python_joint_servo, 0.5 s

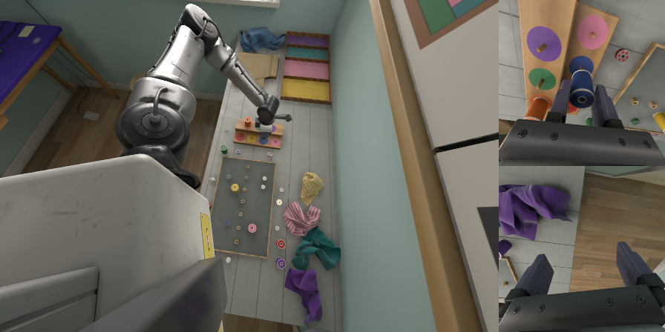R joints 16 69 -52 131 -129 79 -123, 293 -322 149, 0 0 -100, 0 -100 0, 94. L joints 66 79 -112 106 70 -49 20, 333 486 102, -1 0 -100, -26 -97 0, 33. Torso joints 552. Head 79 69. Camera 171 55 815, 7 35 -93, 98 -20 0
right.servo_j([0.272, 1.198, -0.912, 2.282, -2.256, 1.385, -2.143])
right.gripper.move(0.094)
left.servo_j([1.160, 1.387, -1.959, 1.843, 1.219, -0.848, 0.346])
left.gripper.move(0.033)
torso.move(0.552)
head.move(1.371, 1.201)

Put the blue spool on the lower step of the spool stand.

right.servo_j([0.271, 1.198, -0.912, 2.281, -2.256, 1.384, -2.144])
left.servo_j([1.170, 1.371, -1.988, 1.825, 1.218, -0.825, 0.351])
left.gripper.move(0.023)
